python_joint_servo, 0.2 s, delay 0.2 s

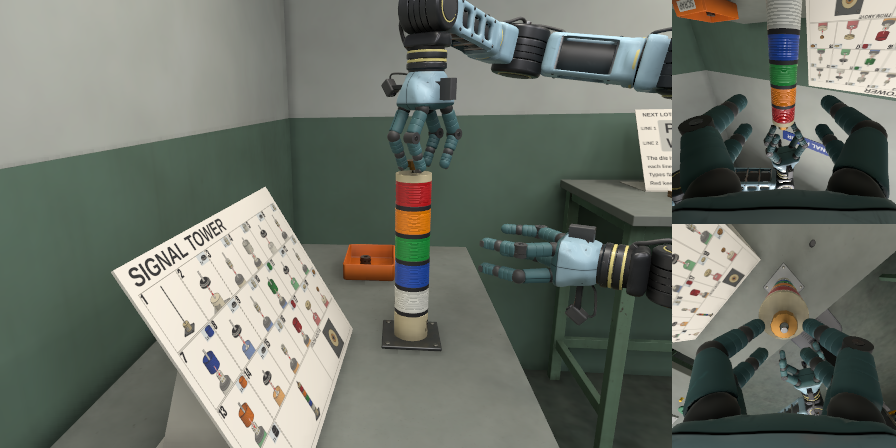R joints 99 29 -87 85 97 -98 -168, 511 -106 313, 0 0 -100, -71 -71 0, 38, tips 18 -27 131, 19 27 131, -19 27 131, -19 -27 131. L joints 22 32 -86 119 -66 -57 1, 398 -50 189, 88 -48 0, 48 88 0, 76, tips 19 46 131, 19 -46 131, -19 -46 131, -19 46 131. Torso joints 720. Base. Camera 551 650 407, 13 -96 -25, -99 -13 -2
right.servo_j([1.732, 0.498, -1.525, 1.481, 1.697, -1.707, -2.934])
right.gripper.move(0.038)
right.move_thumb(0.018, -0.027, 0.131)
right.move_index(0.019, 0.027, 0.131)
right.move_middle(-0.019, 0.027, 0.131)
right.move_ring(-0.019, -0.027, 0.131)
left.servo_j([0.390, 0.556, -1.494, 2.081, -1.151, -0.994, 0.017])
left.gripper.move(0.076)
left.move_thumb(0.019, 0.046, 0.131)
left.move_index(0.019, -0.046, 0.131)
left.move_middle(-0.019, -0.046, 0.131)
left.move_ring(-0.019, 0.046, 0.131)
torso.move(0.720)
base.move(0.000, 0.000, 0.000)

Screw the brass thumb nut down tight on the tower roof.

right.servo_j([1.732, 0.500, -1.524, 1.482, 1.697, -1.707, -2.935])
right.gripper.move(0.032)
right.move_thumb(0.018, -0.022, 0.131)
right.move_index(0.019, 0.022, 0.131)
right.move_middle(-0.019, 0.022, 0.131)
right.move_ring(-0.019, -0.022, 0.131)
left.servo_j([0.389, 0.553, -1.494, 2.078, -1.156, -0.996, 0.020])
left.move_thumb(0.019, 0.047, 0.131)
